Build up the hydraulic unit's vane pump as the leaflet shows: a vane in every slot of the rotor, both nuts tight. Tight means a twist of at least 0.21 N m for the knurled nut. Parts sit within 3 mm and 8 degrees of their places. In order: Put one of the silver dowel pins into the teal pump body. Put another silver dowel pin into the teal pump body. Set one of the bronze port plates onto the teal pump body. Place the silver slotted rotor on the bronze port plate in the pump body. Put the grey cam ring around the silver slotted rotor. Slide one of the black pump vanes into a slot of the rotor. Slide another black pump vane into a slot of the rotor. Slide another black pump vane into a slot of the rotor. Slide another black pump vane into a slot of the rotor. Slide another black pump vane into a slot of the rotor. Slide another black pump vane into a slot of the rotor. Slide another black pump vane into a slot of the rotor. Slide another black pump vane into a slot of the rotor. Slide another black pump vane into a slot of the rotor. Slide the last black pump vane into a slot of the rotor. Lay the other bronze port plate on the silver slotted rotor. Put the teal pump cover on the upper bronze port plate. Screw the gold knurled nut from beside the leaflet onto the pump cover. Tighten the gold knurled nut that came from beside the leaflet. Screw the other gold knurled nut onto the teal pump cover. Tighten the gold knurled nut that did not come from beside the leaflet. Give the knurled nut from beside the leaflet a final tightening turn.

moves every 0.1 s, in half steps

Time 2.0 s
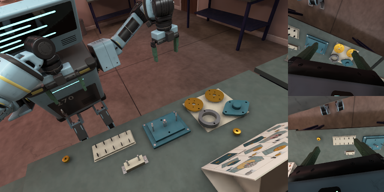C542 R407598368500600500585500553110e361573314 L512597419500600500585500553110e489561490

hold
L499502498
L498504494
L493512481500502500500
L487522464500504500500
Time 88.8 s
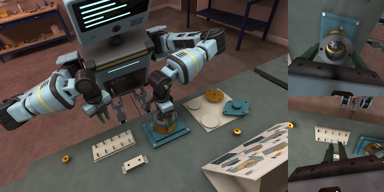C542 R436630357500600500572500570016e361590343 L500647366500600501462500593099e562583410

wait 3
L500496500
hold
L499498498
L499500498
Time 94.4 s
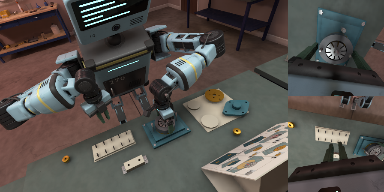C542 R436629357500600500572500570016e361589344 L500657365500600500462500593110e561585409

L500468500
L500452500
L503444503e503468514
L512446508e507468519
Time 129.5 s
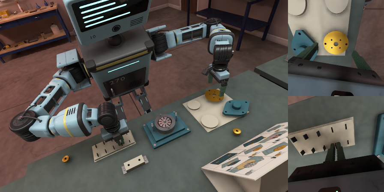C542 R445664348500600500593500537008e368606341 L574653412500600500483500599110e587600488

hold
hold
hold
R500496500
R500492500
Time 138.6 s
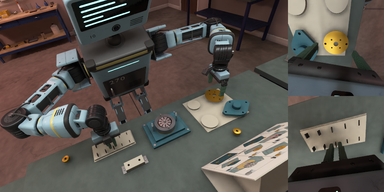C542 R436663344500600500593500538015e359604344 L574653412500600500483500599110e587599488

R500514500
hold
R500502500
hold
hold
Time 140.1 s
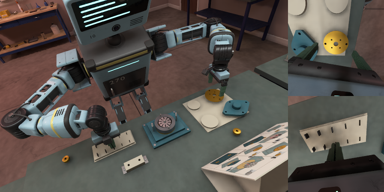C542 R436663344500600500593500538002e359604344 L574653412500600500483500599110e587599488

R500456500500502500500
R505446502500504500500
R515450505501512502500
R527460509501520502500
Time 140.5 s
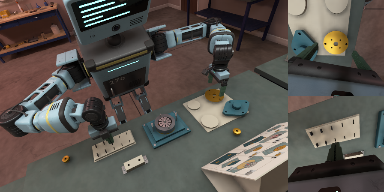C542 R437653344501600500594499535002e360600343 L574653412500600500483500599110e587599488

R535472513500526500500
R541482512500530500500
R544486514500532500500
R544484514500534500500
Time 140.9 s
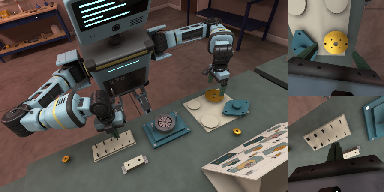C542 R446647347500600500599500512002e369598340 L574653412500600500483500599110e587599488

R544484515499534498500
R544484515499532498500
R544486514500532500500e545482494
R542486514500532500500
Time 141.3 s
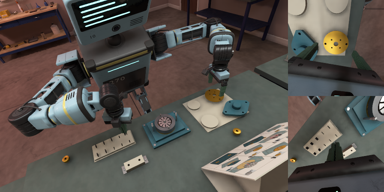C542 R454644350500600500600500490002e379595339 L574653412500600500483500599110e587600488

R542484514500532500500
R542482514500532500500
R544486514500532500500
R544488515499534498500
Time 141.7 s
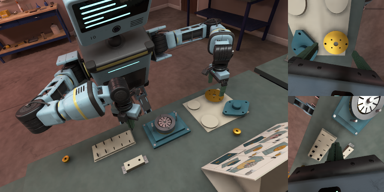C542 R463641353500600500594500466002e389592338 L574653412500600500483500599110e587600488

R542492516499534498500
R542496514500532500500
R544498514500532500500
R544500514500532500500
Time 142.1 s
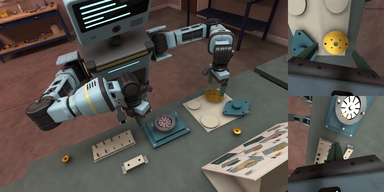C542 R474639357500600500581500441002e399590339 L574653412500600500483500599110e587600488

R542500514500532500500
R542500514499532498500
R544500514499532498500
R544500514500532500500
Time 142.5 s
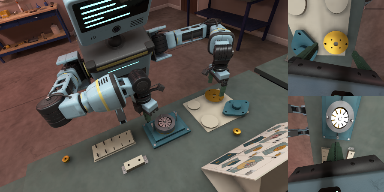C542 R482639359500600500566500425002e408589341 L574653412500600500483500599110e587600488

R542500514500532500500
R540502515500532500500
R537508512499528498500e535494513
R529514510499522498500
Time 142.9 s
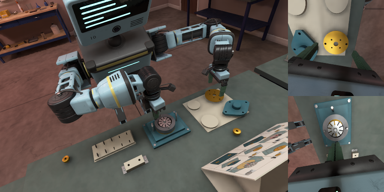C542 R492640363500600500544500410002e417588344 L574653412500600500483500599110e587600488

R517524506500514500500
R508532504502508499500
R503534501
R500532500
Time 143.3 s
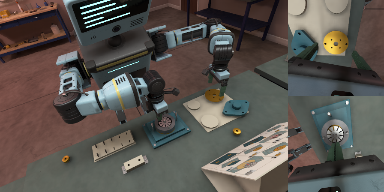C542 R494646364500600500538500407002e419591344 L574653412500600500483500599110e587600488

R500522500
R500512500
hold
R500502500
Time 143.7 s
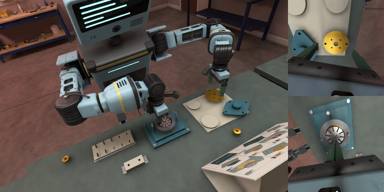C542 R494649364501600500538500407002e419593344 L574653412500600500483500599110e587600488

hold
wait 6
R502500499
R504500499
hold
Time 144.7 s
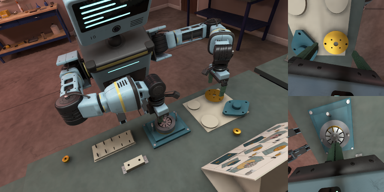C542 R495649363501600500538500407002e420593344 L574653412500600500483500599110e587600488

R502502499498502501500
hold
R502502499500500500500
hold
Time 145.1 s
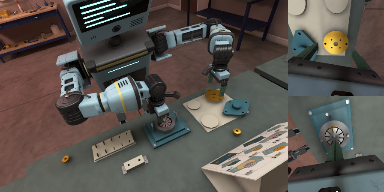C542 R495650363500600500537500407002e420593344 L574653412500600500483500599110e587600488

R499502498
hold
R500504500
hold
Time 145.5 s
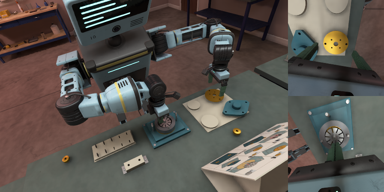C542 R495650363500600500537500407002e420594344 L574653412500600500483500599110e587600488

hold
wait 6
R500502500
R500504500
R500508500
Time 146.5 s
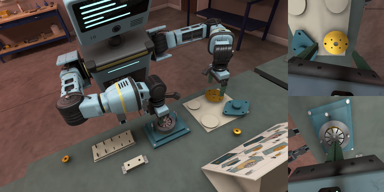C542 R495651363500600500537500407002e420594344 L574653412500600500483500599110e587600488

R500510500
R500510500
R500508500500500500515
R500504500500500500512
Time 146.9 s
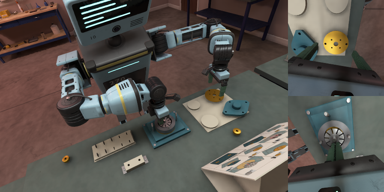C542 R495653363500600500537500407010e420595344 L574653412500600500483500599110e587600488

hold
hold
hold
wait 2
R500500500500500500504
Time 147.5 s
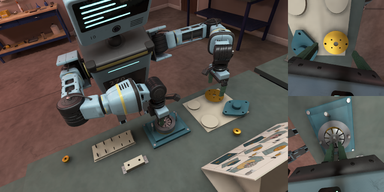C542 R495653363500600500537500407015e420595344 L574653412500600500483500599110e587600488

hold
R500500500500500500497
hold
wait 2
R500494500
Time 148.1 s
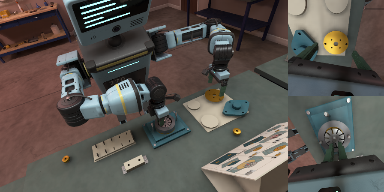C542 R495653363500600500537500407015e420595344 L574653412500600500483500599110e587600488

R500484500
R500468500
R497456499500498500500
R490456497500492500500
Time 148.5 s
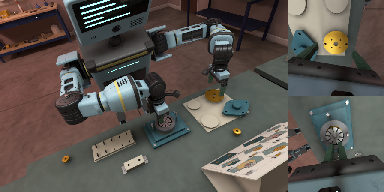C542 R495647363500600500538500407015e420592344 L574653412500600500483500599110e587600488

R482464498500486500500
R469480497501478502500
R462494495500470500500
R457500495500466500500
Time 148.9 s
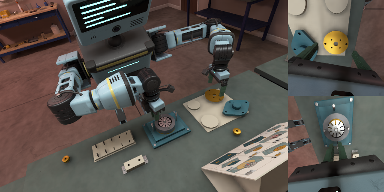C542 R489642363500600500552500415015e414590343 L574653412500600500483500599110e587600488

R456500495500466500500
R456500495501466502500
R457502495501468502500
R457502495500468500500
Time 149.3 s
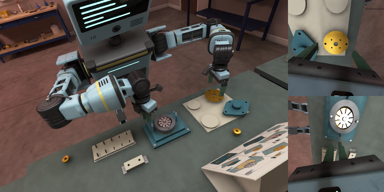C542 R480642361500600500572500430015e405591340 L574653412500600500483500599110e587600488

R457502495500466500500e457498493
R457502495500466500500
R457500495500466500500
R457500495501466502500
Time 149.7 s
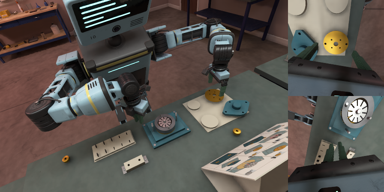C542 R471642360501600500586499448015e396591339 L574653412500600500483500599110e587600488

R455502493501468502500
R453506494500468500500
R451512495500466500500
R450516493500466500500
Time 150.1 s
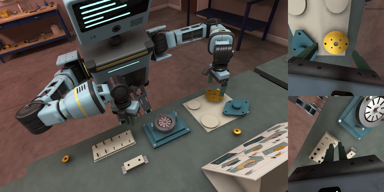C542 R460643359501600500597499475015e386593338 L574653412500600500483500599110e587600488

R449518494501466502500
R449520494501468502500
R447520494500468500500
R447520494500466500500e442508511
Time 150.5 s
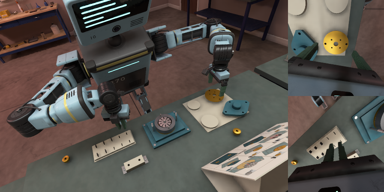C542 R449648358500600500600500500015e374597339 L574653412500600500483500599110e587600488

R449518494500466500500
R448520492500466500500
R446522492501468502500
R453522494501470502500
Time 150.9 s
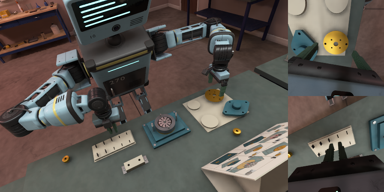C542 R437652356500600500597500525015e361600343 L574653412500600500483500599110e587599488

R460524496500474500500
R475530496500484500500
R487536499
R496538500500498500500
